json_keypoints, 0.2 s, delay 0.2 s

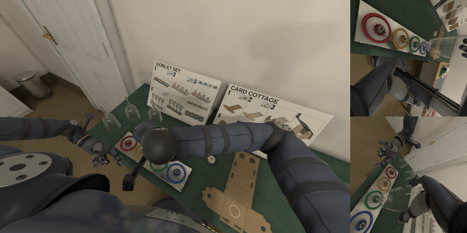R 302 181 241, 32 -9 -94, 29 96 1, 96, tips 15 -11 123, 23 104 125, 6 104 126, -10 41 64, -22 40 58. L 196 336 146, -57 -82 2, -44 32 84, 92, tips 15 7 124, 23 -101 126, 6 -100 125, -10 -40 66, -21 -39 59. Base. Head 20 51. Camera 121 26 671, 59 21 -78, 34 -94 0
{"right": {"points": [262.9, 192.2, 354.5, 284.7, 125.9, 240.9, 318.6, 236.8, 242.0], "thumb": [14.5, -10.9, 123.4], "index": [23.3, 104.2, 124.6], "middle": [6.1, 104.2, 125.6], "ring": [-9.8, 41.2, 63.8], "little": [-21.9, 39.9, 58.1]}, "left": {"points": [264.1, 435.2, 143.6, 171.4, 354.4, 192.6, 220.8, 318.4, 98.6], "thumb": [14.9, 6.7, 124.4], "index": [23.4, -100.6, 125.8], "middle": [6.5, -100.2, 125.1], "ring": [-10.2, -40.0, 66.0], "little": [-21.5, -39.0, 59.3]}, "base": [0.0, 0.0, 0.000], "head": [0.350, 0.897]}

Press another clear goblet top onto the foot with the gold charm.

{"right": {"points": [263.5, 191.7, 373.3, 285.3, 125.4, 259.7, 319.2, 236.4, 260.7], "thumb": [14.6, -11.0, 123.5], "index": [23.3, 104.2, 124.5], "middle": [6.0, 104.9, 125.4], "ring": [-9.8, 40.7, 65.7], "little": [-20.9, 38.9, 59.3]}, "left": {"points": [264.0, 435.3, 143.6, 171.3, 354.4, 192.6, 220.6, 318.5, 98.8], "thumb": [14.9, 6.4, 124.4], "index": [23.8, -99.8, 125.8], "middle": [6.4, -100.6, 125.9], "little": [-21.3, -38.9, 59.3]}, "base": [0.2, 0.0, -0.001], "head": [0.347, 0.897]}
